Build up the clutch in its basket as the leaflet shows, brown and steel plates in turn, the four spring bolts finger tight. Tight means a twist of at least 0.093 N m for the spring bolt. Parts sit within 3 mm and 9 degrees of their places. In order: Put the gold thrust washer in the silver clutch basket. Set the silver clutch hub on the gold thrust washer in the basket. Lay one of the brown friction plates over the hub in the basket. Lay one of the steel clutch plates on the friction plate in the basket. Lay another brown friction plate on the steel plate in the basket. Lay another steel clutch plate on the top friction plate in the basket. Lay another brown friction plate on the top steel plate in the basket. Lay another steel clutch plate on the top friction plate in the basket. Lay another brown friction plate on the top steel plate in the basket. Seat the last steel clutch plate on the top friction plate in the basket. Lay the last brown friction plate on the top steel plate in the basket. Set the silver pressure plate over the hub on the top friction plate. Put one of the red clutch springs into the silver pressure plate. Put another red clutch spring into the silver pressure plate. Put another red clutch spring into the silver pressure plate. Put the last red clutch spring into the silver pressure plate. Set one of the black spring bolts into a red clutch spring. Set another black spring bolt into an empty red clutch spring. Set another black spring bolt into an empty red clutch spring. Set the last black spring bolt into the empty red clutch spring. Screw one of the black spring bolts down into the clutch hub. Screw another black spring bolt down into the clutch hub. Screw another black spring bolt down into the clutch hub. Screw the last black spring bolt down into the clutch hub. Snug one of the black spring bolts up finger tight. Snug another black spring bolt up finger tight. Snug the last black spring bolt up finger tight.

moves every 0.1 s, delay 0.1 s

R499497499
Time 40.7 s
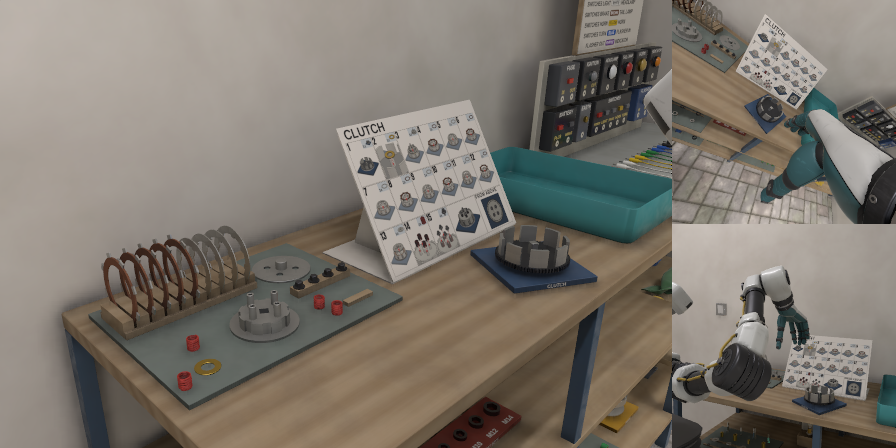C522 R640557448500600500443500582096t515488623i521606624m504606625r487607622l472604602e705558391

R499495498e500502504
R500489497e501496503
R500482496501500500500e503489502
R500475497e503478498
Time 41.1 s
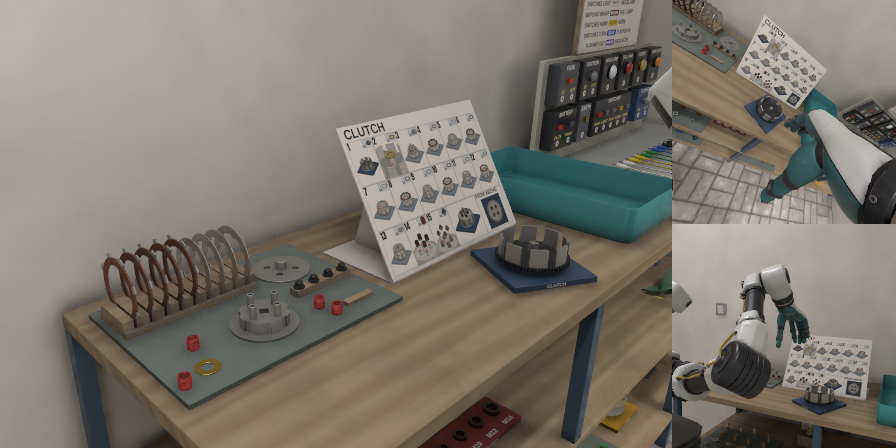C522 R641555448500600500443500582096t515488623i521606624m504606625r487607622l472604602e706557391

R499470497e503466490
R499467498e502458485
R498469498e502463490
R498472499e502471497
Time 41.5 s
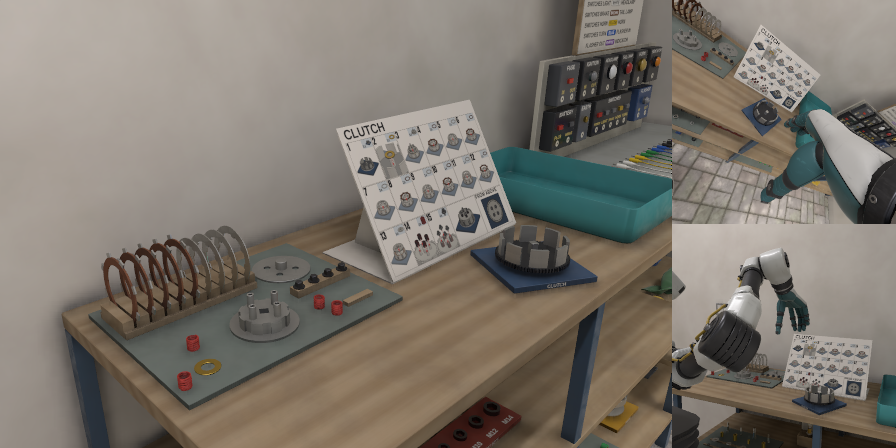C522 R641543447500600500443500582096t515488623i521606624m504606625r487607622l472604602e706542385

R499474500e503476501
R498474501e503474499
R498473500e502471497
R498473499e502471497
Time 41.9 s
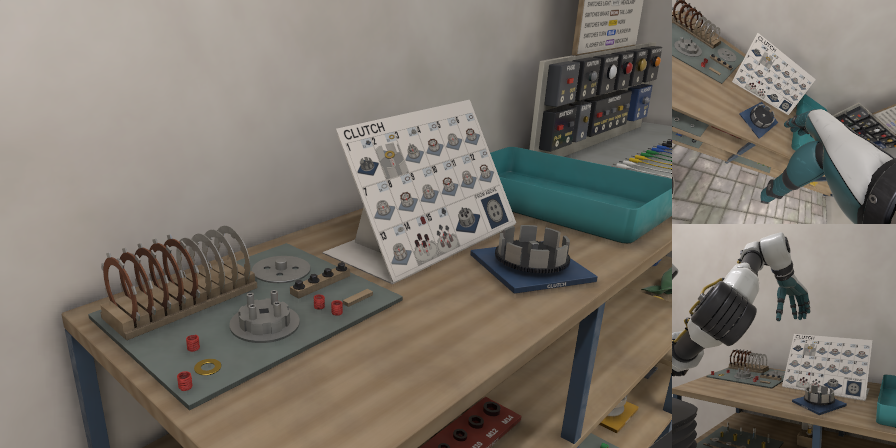C522 R641533447500600500443500582096t515488623i521606624m504606625r487607622l472604602e707528382

R497475499e502475500
R497475501e502475501
R497475501e502474500
R498477501e503478503
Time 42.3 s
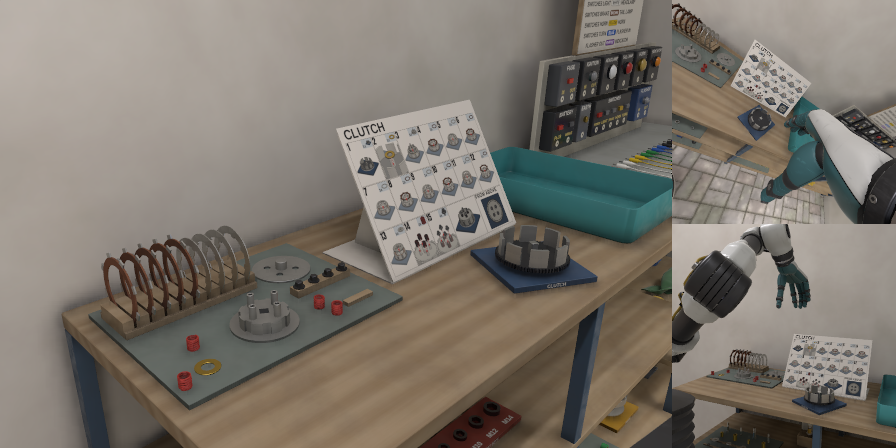C522 R641524447500600500443500582096t515488623i521606624m504606625r487607622l472604602e707515379

R497482501e505488510
R497490501e504497512
Re502501508
hold
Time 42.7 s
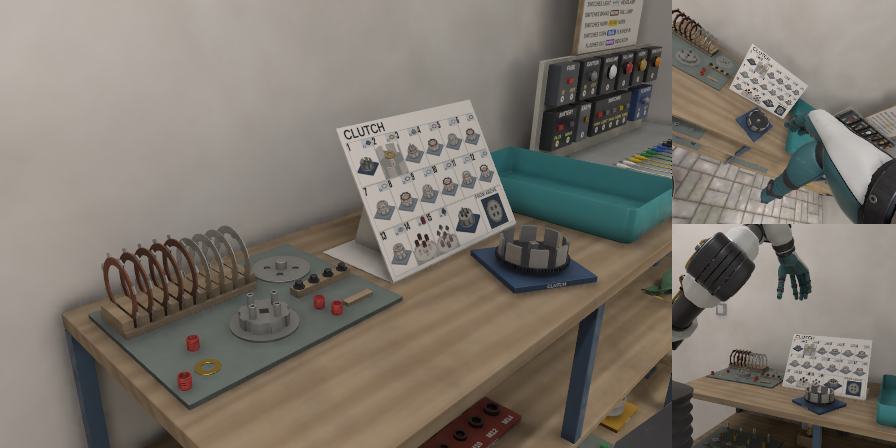C522 R641518448500600500443500582096t515488623i521606624m504606625r487607622l472604602e709507381

R498497500500500500500
hold
hold
hold
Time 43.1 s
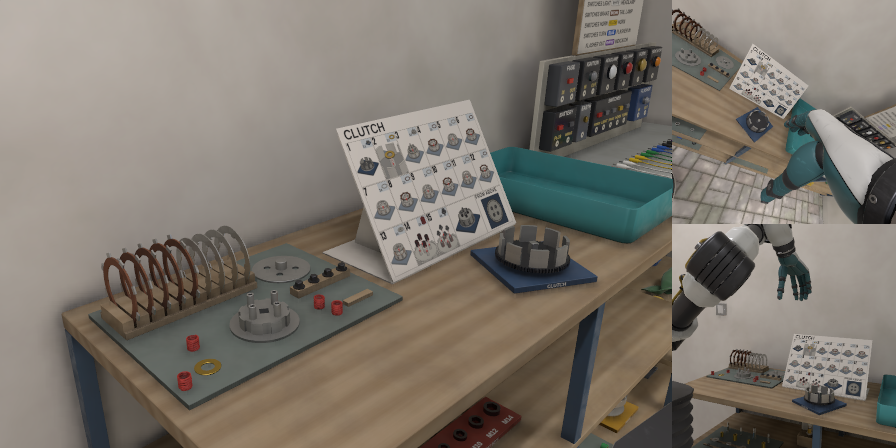C522 R640518448500600500443500582096t515488623i521606624m504606625r487607622l472604602e708506380

B501505503
B503515510
B506528519
B508540526
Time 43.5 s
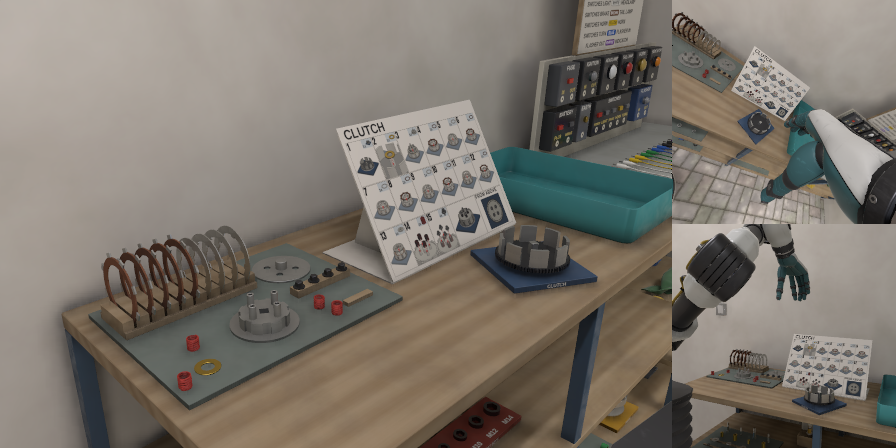C522 R636519447499600500441499581096t515488623i521606624m504606625r487607622l472604602e705506380

B510550533
B511559539
B512564543
B512566544
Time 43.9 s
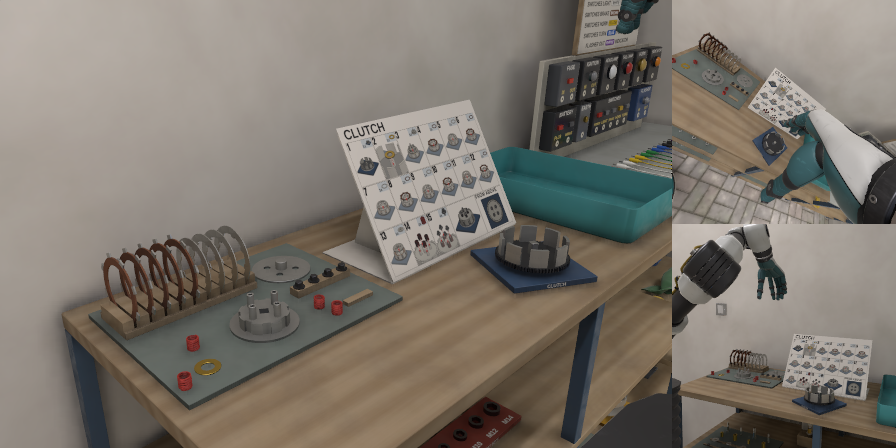C522 R603518440500600500434500575096t515488623i521606624m504606625r487607622l472604602e682505380

B511566544
B511564542
B510556538
B509549533
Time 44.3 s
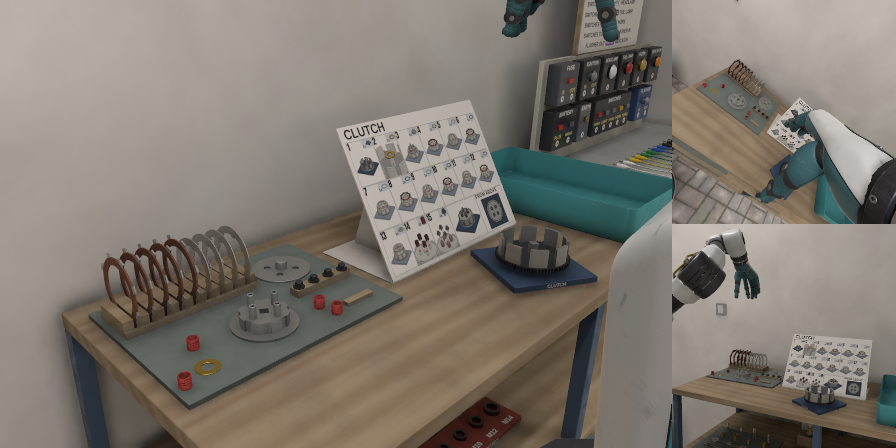C522 R564518427500600500425500566096t515488623i521606624m504606625r487607622l472604602e650506378

B507539526
B506526517
B503513509
hold
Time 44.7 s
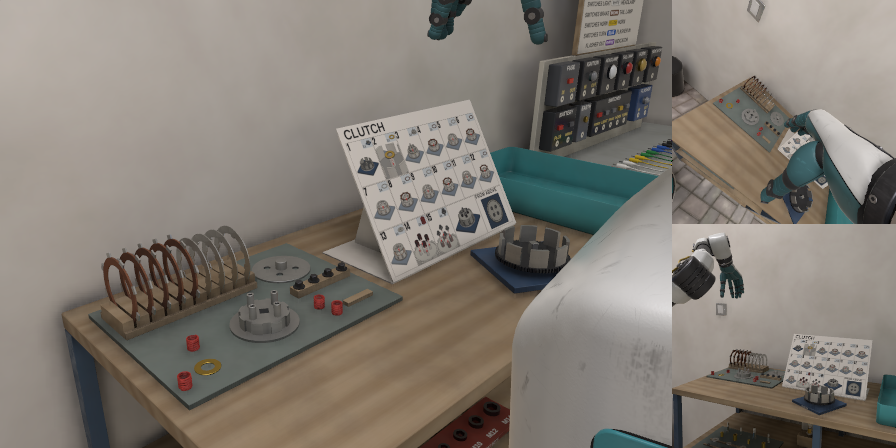C522 R545518418500600500421500561096t515488623i521606624m504606625r487607622l472604602e631507376

hold
hold
hold
hold
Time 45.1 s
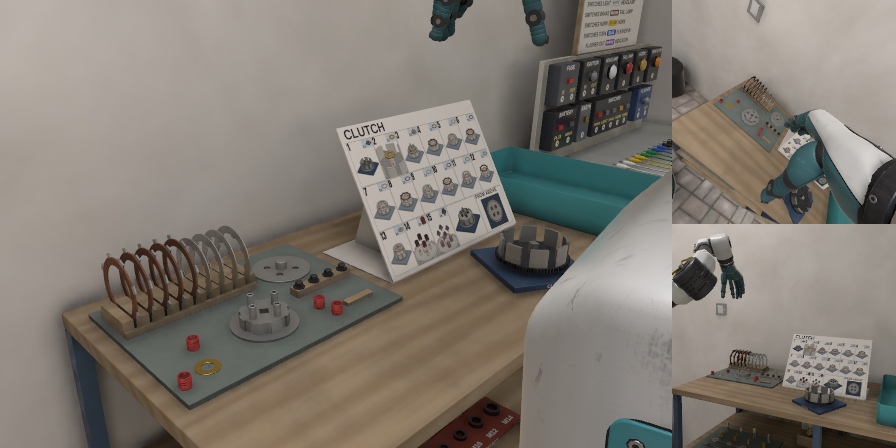C522 R545518419499600500421500561096t515488623i521606624m504606625r487607622l472604602e630507375

hold
hold
hold
hold
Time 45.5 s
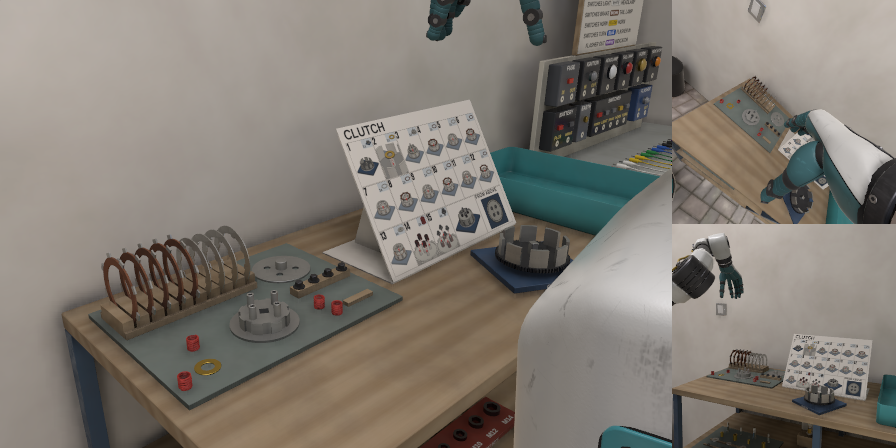C522 R544518418500600500421500561096t515488623i521606624m504606625r487607622l472604602e630506374

hold
hold
R498498499
R498498501500499500500
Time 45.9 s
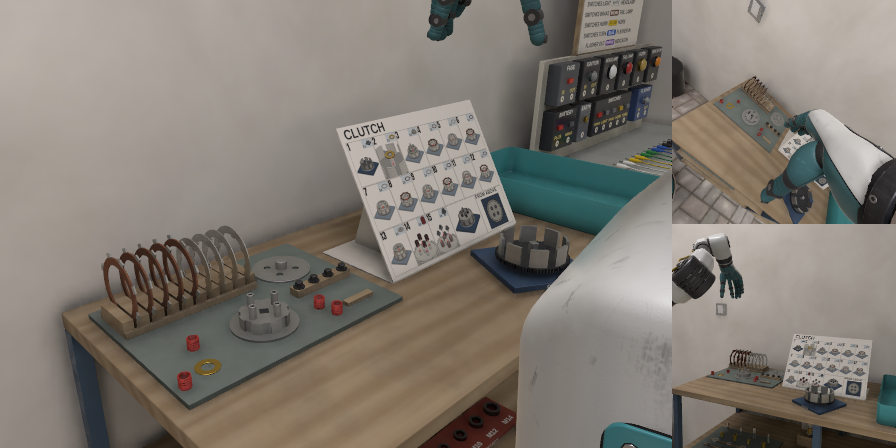C522 R545518418500600500421500561096t515488623i521606624m504606625r487607622l472604602e630506374

R497499504501498500500
R497500507501498501500
R496500509502497501500
R495500511502496502500
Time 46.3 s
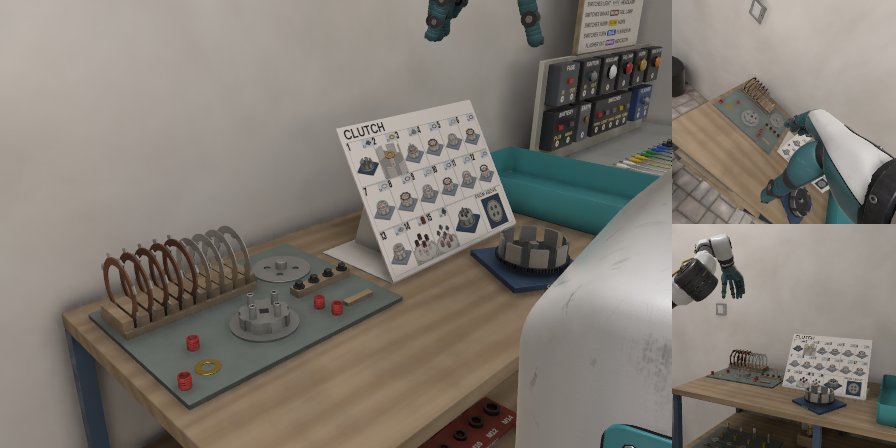C522 R544519420499600501419498559096t515488623i521606624m504606625r487607622l472604602e629508377

R495501513502496501500
R494502515502496502500
R493504517503495502500
R492506518503494502500
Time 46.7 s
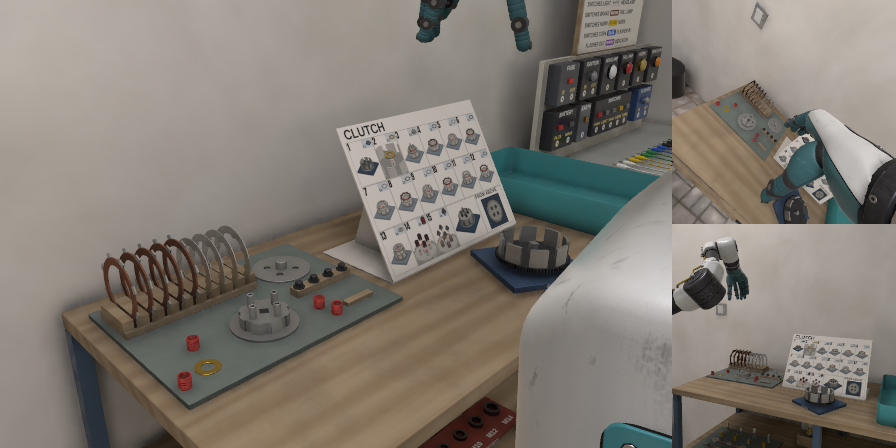C522 R543520426496600503416495554096t515488623i521606624m504606625r487607622l472604602e627514383

R491507521503494502500
R489509522503494502500
R487511522503494502500
R486514523503494502500e479533523
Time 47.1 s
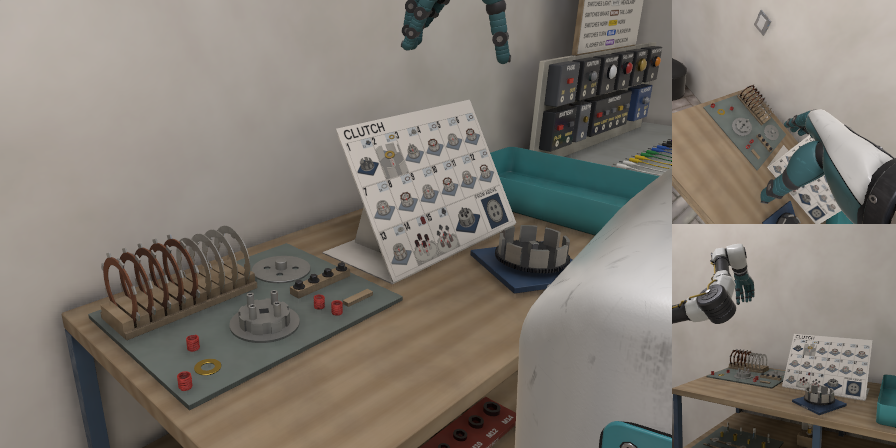C522 R539524435492599507412490546096t515488623i521606624m504606625r487607622l472604602e623525392

R485516524503494502500e476536523
R481519524502493502500e472539523
R480521523502494502500e471535520
R477524522502494502500e468536517
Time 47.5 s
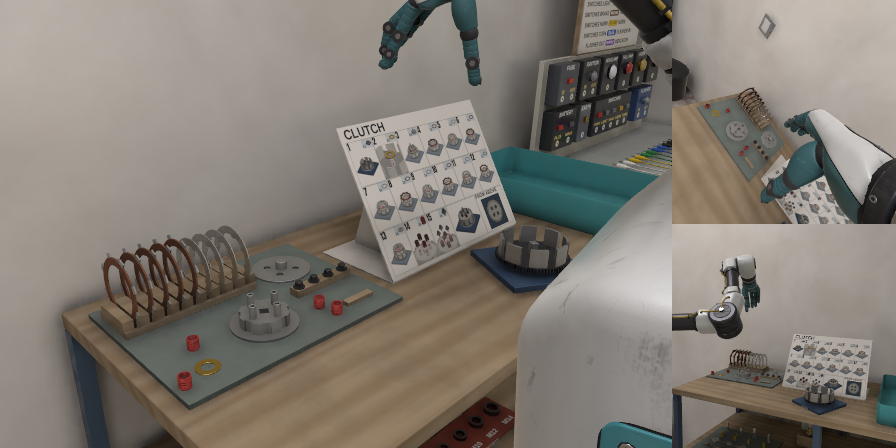C522 R533532445489599509408486538096t515488623i521606624m504606625r487607622l472604602e614539401

R475528520502493501500e466537515
R473528517502493501500e464534512
R471531514501494500500
R469534511501494500500
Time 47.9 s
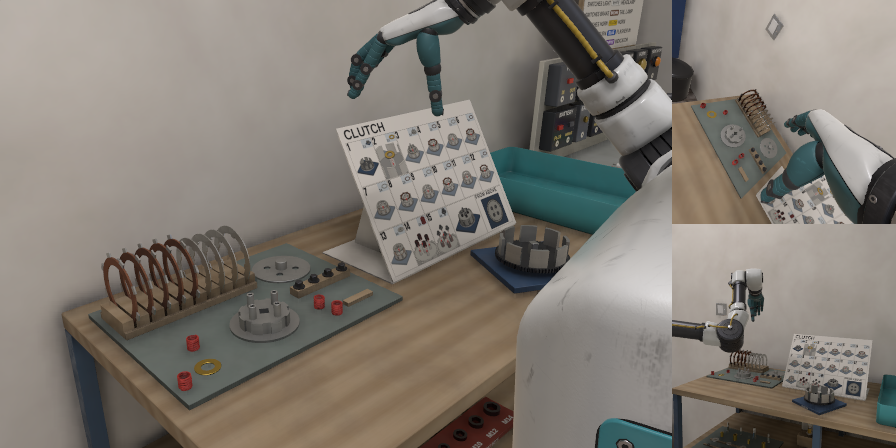C522 R523544454486598510406483529096t515488623i521606624m504606625r487607622l472604602e600554408

R467535508501493499500
R465536505500492499500
R463536500500492498500
R462536496500492498500
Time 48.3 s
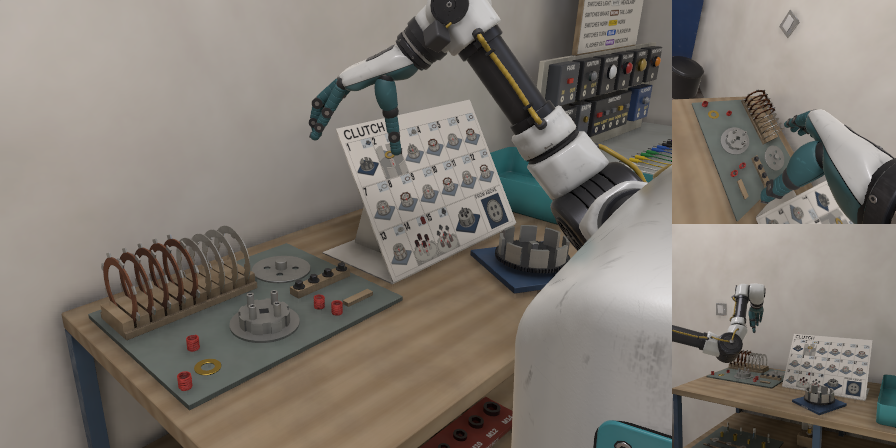C522 R509559457486599508403485519096t515488623i521606624m504606625r487607622l472604602e582568410

R461536492499492498500
R461535488499492498500
R461533484499492497500
R462531481500491497500
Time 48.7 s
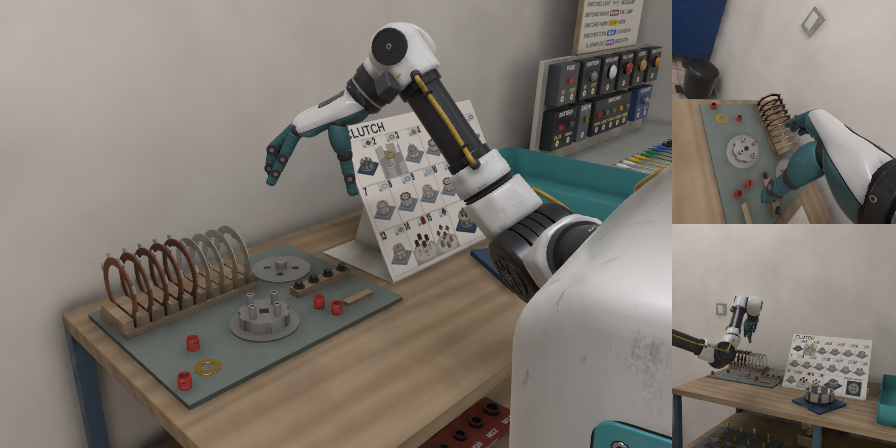C522 R493574454488599505401488508096t515488623i521606624m504606625r487607622l472604602e564579406

R463529479500491497500
R465527476500491497500
R466524475499491497500
R468521474499491497500
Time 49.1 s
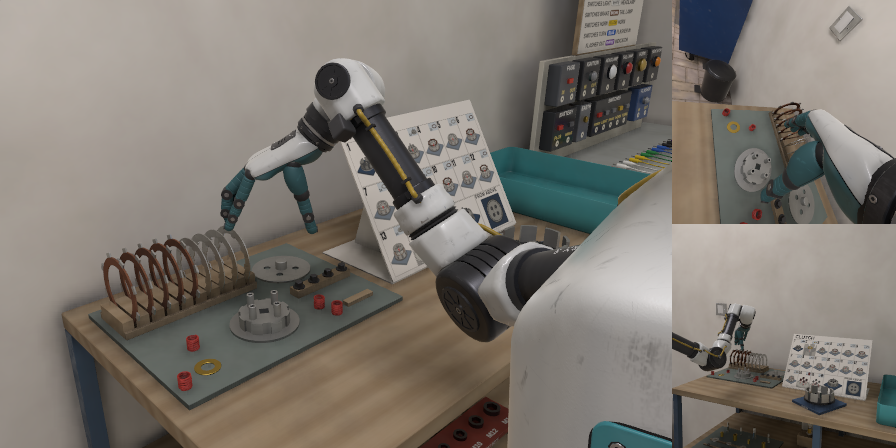C522 R479587446492600503400492496096t515488623i521606624m504606625r487607622l472604602e548586399

R471519474499492497500
R473517473500492498500
R476514475500493498500
R479512476500493498500
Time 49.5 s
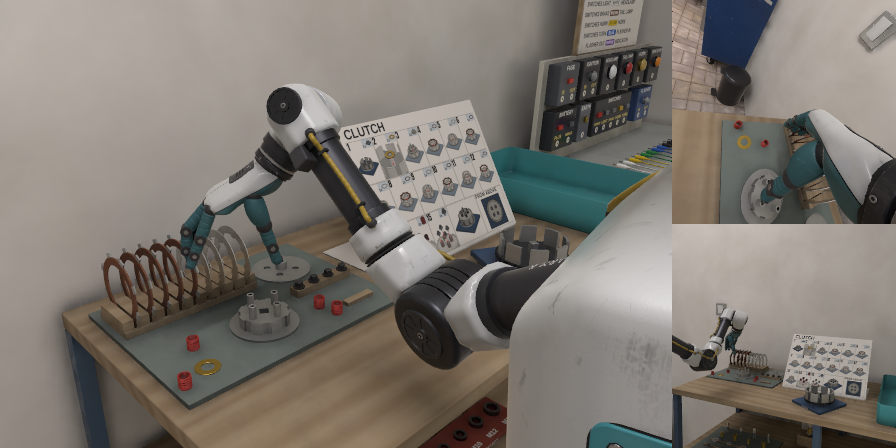C522 R467595436496600501401496484096t515488623i521606624m504606625r487607622l472604602e535590392

R482509479500494498500
R485507481500495498500
R488505484500496499500
R491503487500496499500
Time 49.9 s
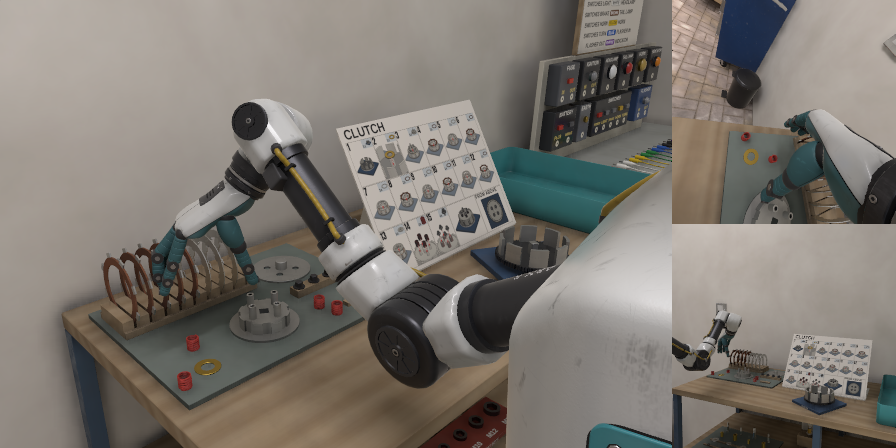C522 R460600428499600500403499476096t515488623i521606624m504606625r487607622l472604602e528591385

R495502491
R497500494
hold
hold
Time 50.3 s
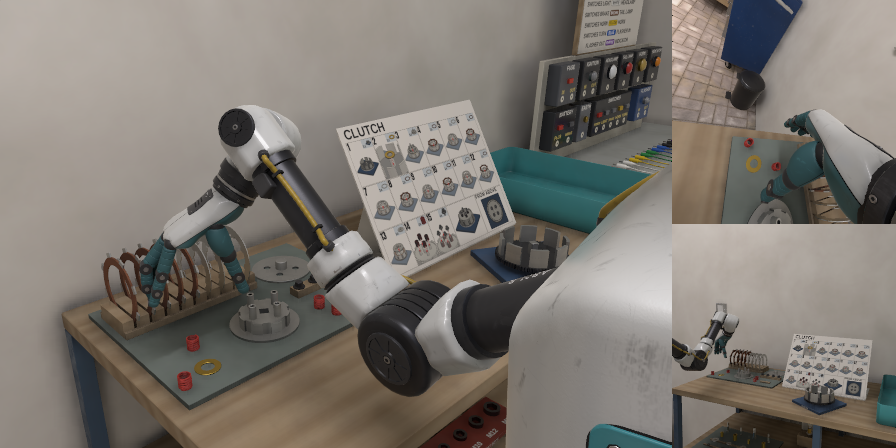C522 R458601425499600500404499474096t515488623i521606624m504606625r487607622l472604602e525592383

hold
hold
hold
R500496497
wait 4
Ri499500500m500495500r500499500
Ri497500500m500471496r500482501l500495503
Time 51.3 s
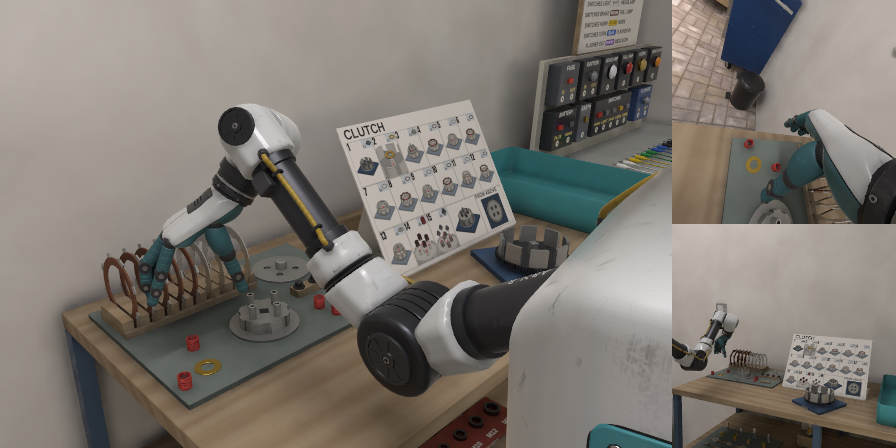C522 R458600425499600500404499474096t515488623i521606624m504606625r487607622l472604602e525592382

Ri496500500m501447477r501452490l503467506
Ri495500500m502448460r502438461l507440489
Rm502470456r502458450l507444460
Rr501484463l502472455
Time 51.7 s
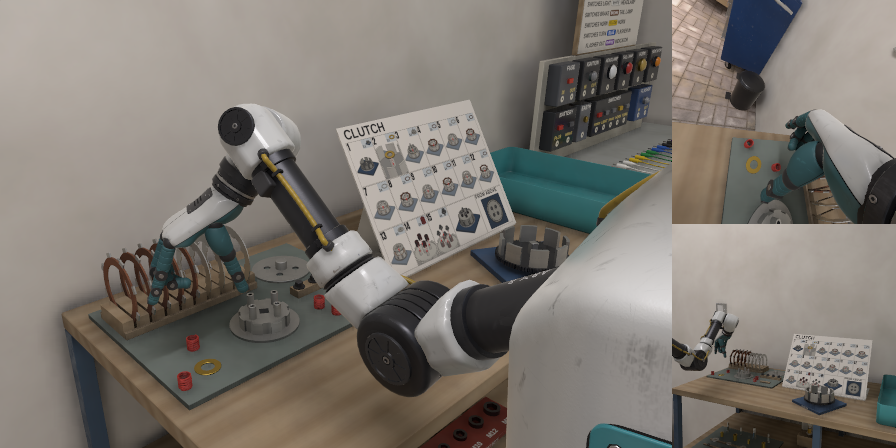C522 R458600425499600500404499474076t515488623i517605624m505553602r488556609l476567607e525592382

Rm500499489r501498481
Rm500500497l500502491
Rr500500495l501500496
hold
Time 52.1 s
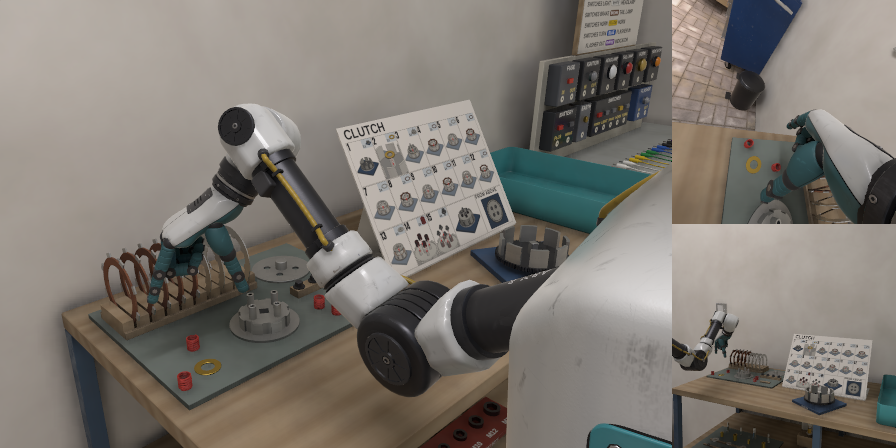C522 R458600425499600500404499474072t515488623i515605624m506544575r490540568l478539562e525592382

hold
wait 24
R501510499500497500500t500508502i500486502
R501522500500495499500t500512501i500483498
R502534501499493499500t500512501i500485496
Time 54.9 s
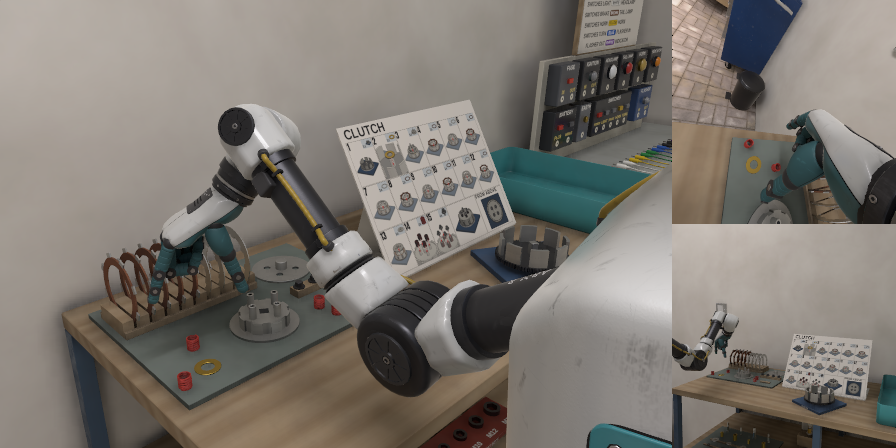C522 R458601425499600500404499472069t515489624i515602625m506544575r490540566l479539560e525592382

R501537501500493500500t500510498i501487484
R501534500500494500500t500509493i501490485
R500527499t500512485i500497492
R500519499t501511485i500500498
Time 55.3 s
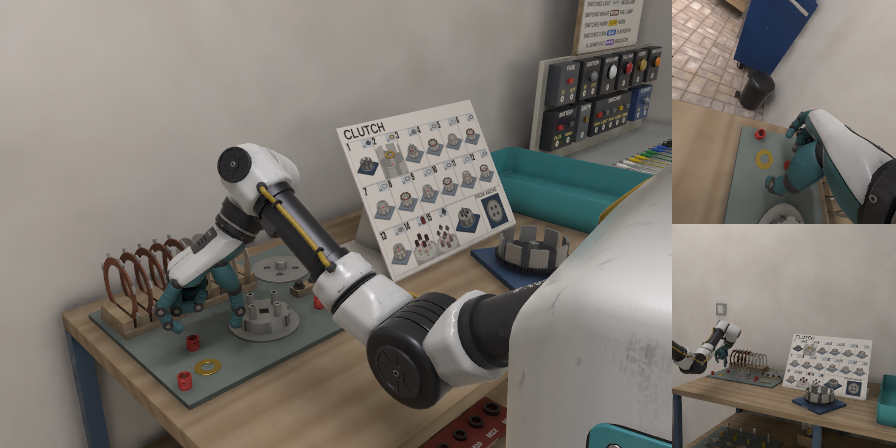C522 R458616426500600499407500464041t515505622i516579611m506544575r490540566l479539560e527595381

R501516499t500509498i501494497m500500499r500500499l500500499
R501508499t499498502i500498498r501500500
Rt499499499i499500500
Rt500499494i499503500r500500501
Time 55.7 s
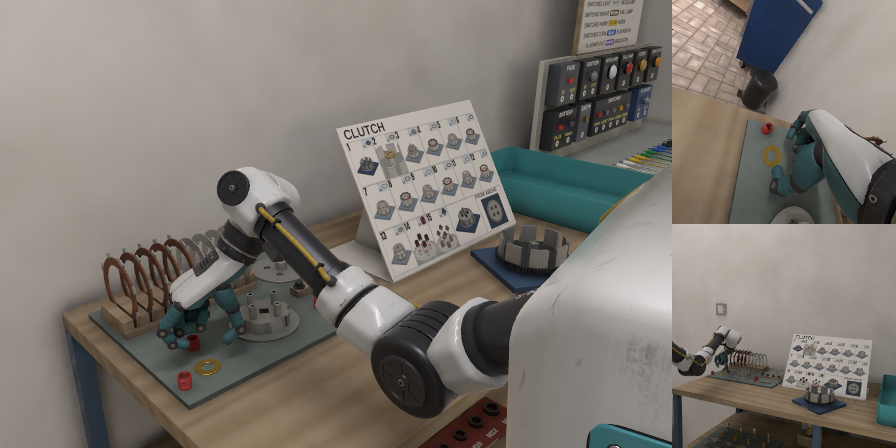C522 R458623426500600499407500463029t516516613i516575607m506544574r490540565l478539559e528597380

Rt501501495i500501500m500500501
Rt500501497
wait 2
R499510499
R499520499501499500500
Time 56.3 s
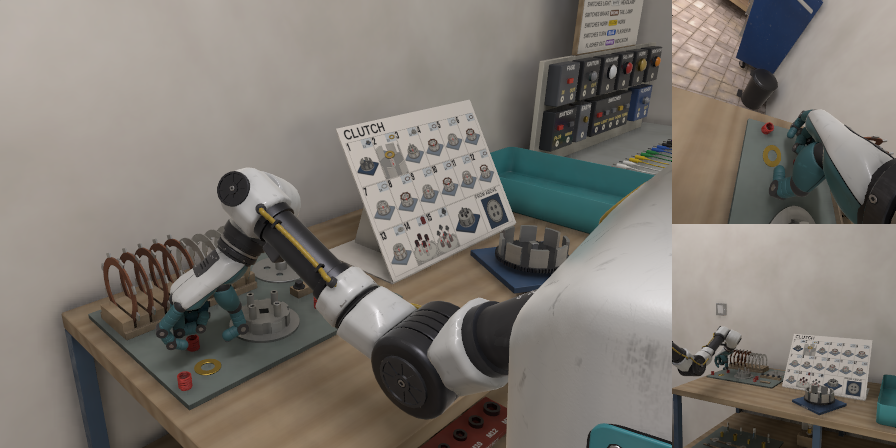C522 R458623426500600499407500463030t516516607i516578608m506544575r490540566l478539559e528597380

R499524498
R499516499
R500508498
hold
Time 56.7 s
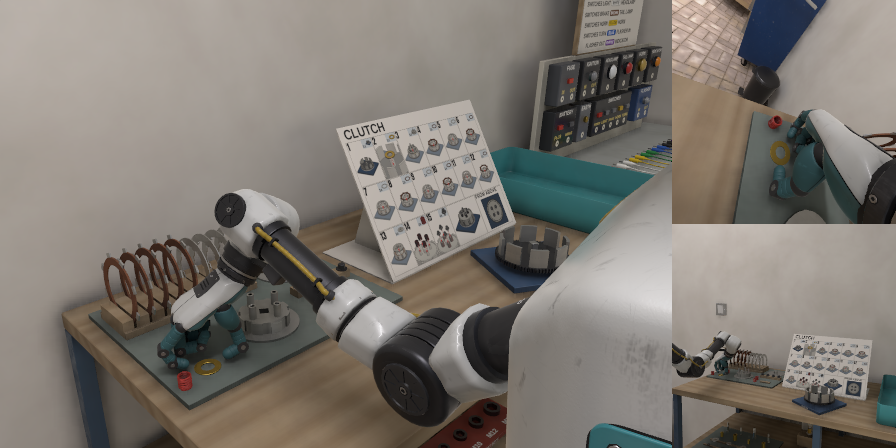C522 R458632426501600500407500462030t516516607i516578608m506544575r490540566l478539559e529598379

R500499498
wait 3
R500499499
hold
R500500499
Ri500501500
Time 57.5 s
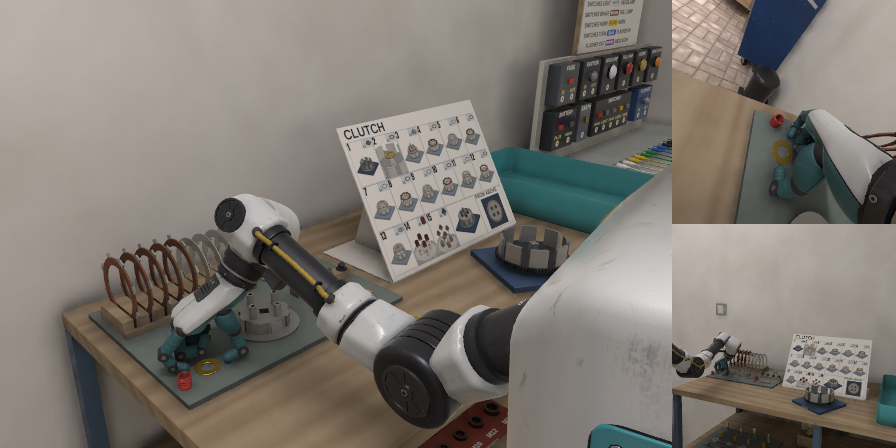C522 R458633426500600500407500462030t516516607i516577607m506544575r490540566l478539559e529599379

hold
hold
Rt501505499i500495500
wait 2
Rt500503500i500495500
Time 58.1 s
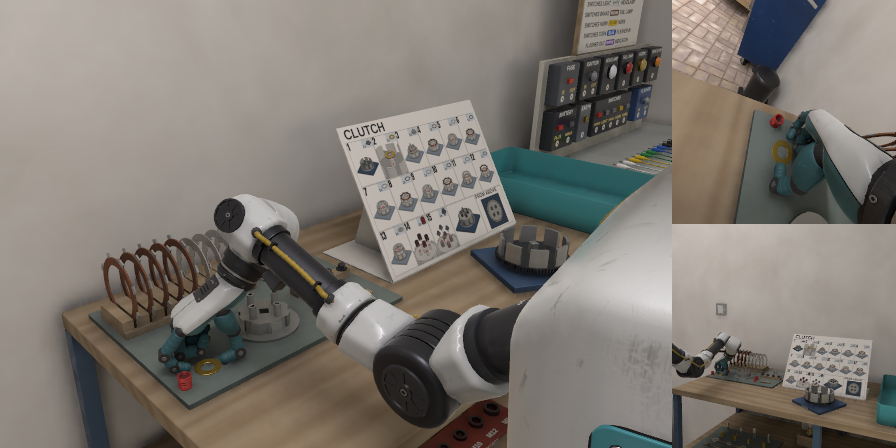C522 R457633426500600500407500462024t516520606i516574607m506544575r490540566l478539559e529598379

hold
Rt500502500i500496500
Ri500496501
Rt500499500i500500501
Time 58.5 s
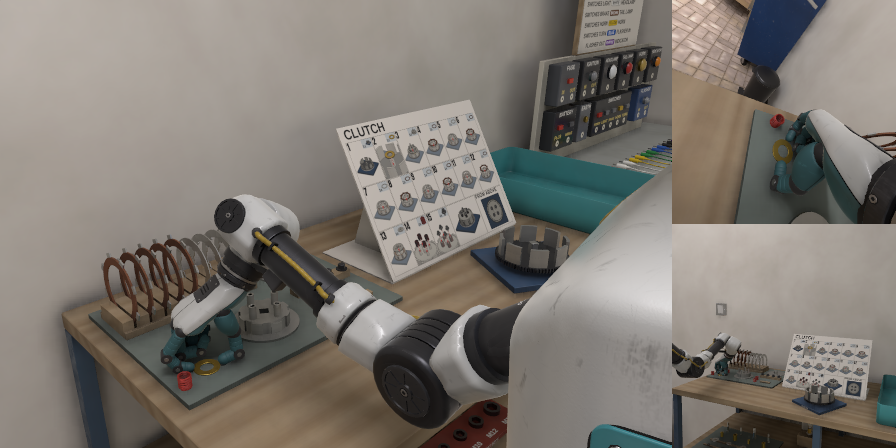C522 R458633426500600500407500462020t516522606i517570607m506544575r490540566l478539559e529599379

Rt500501500i500498500m500500498r500500499
Rt500503499i500497499m500500497r500500497l501500497
Rt501504499i501496499m500500497
Rm500500497r500500497
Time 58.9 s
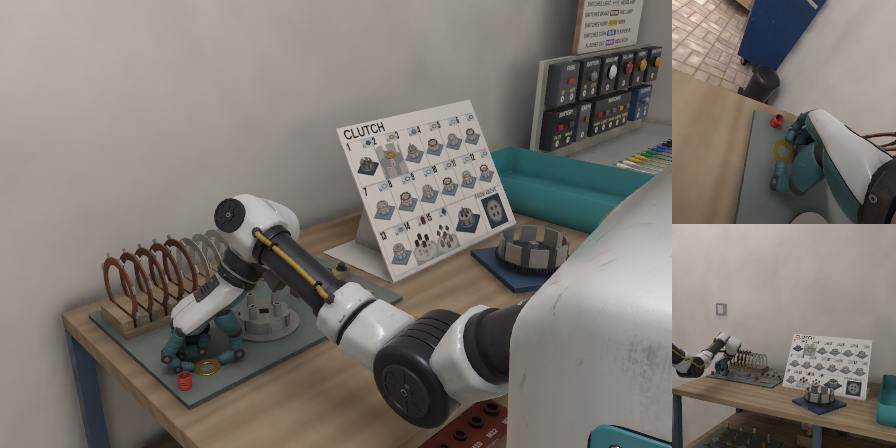C522 R458633426500600500407500462020t516522606i517570607m506544572r490540564l479539558e529598379

Rm500500497r500500497l501500498
Rt500504499m500500497r500500497l500500498
Rm500500497r500500497l500500498
hold
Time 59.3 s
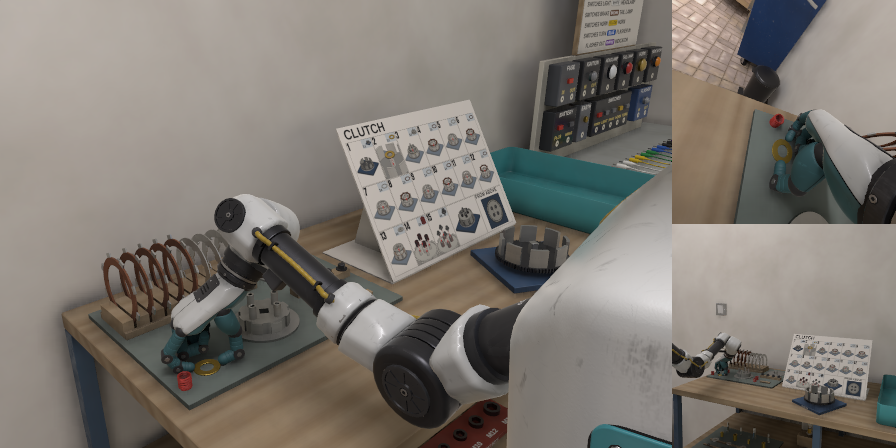C522 R458633426500600500407500462019t517523607i517570607m506544569r490540561l479539555e529598379

Rm500500497r500501498l500501498
R500498499
R500495499
R501490498m500500499r500501499l500501499
R501479499
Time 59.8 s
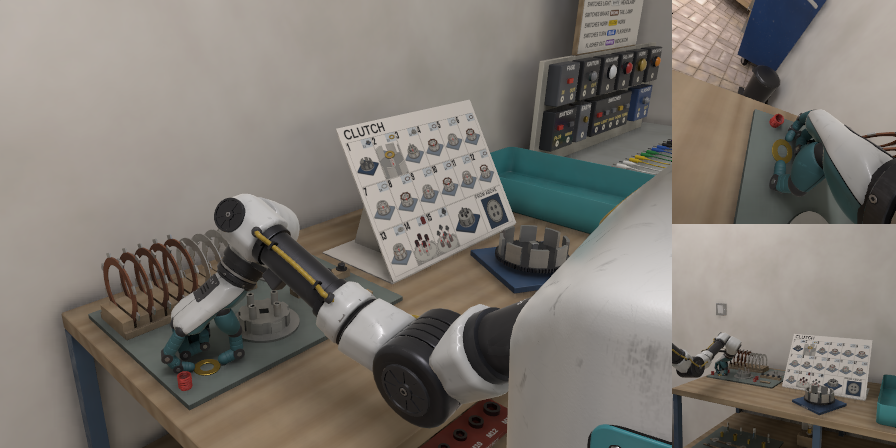C522 R458632426500600500407500462019t517523607i517570608m506544565r490540559l479540553e529598379

R504471502500502500500
R519465514499510498500r499501499
R537467527498519495500
R549470536498525493500
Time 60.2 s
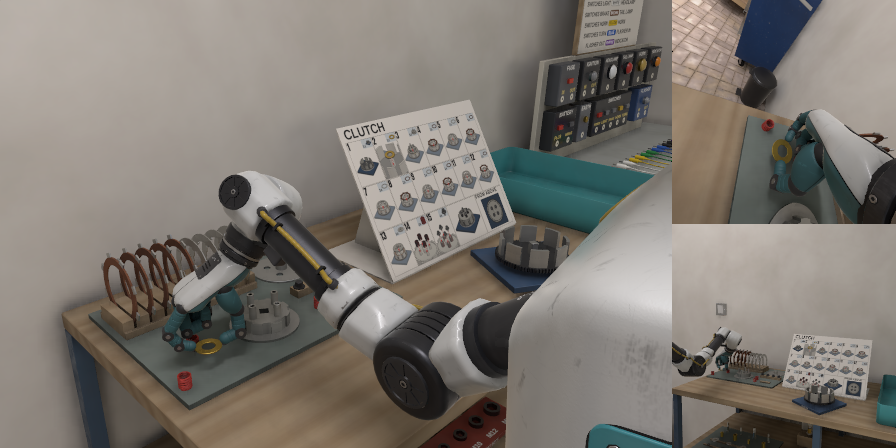C522 R459624427500600500407500464019t517523607i517570608m506544565r490541558l478541552e530597381

R552474538498527493500
R555477538499529493500
R556481537499529493500
R558485537500530493500
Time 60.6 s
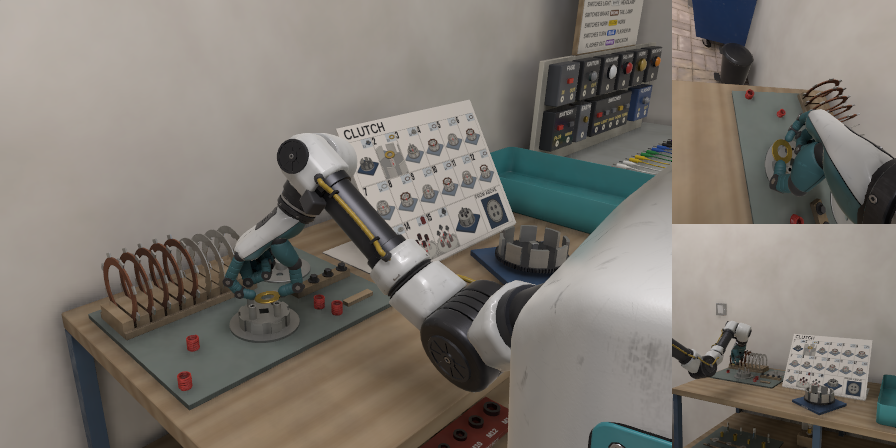C522 R482612444509599495401510504019t517523607i517570608m506544565r490542557l478541552e545596391

R559488537500531493500
R560492537501531493500
R560493538501532494500
R560496538502533494500
